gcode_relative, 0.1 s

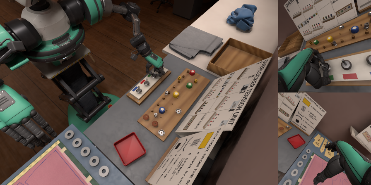R 451 -281 1122, 0 0 -100, 100 0 0, 96, tips 15 -12 123, 21 106 124, 4 106 125, -13 107 122, -28 104 102. L 459 266 850, 3 -6 -100, -94 -34 -1, 14, tips 17 -26 107, 17 -66 108, 7 -45 65, -11 -42 57, -22 -41 52. Base. Camera 793 -237 1525, -39 43 -81, 76 65 -3

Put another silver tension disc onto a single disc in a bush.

T2 G91 G1 X0.0 Y-0.1 Z-0.4 A0.0 B0.0 C0.0 S12.2
T2 M100 (thumb) 0.8 2.8 1.4
T2 M100 (index) -0.5 -3.0 1.0
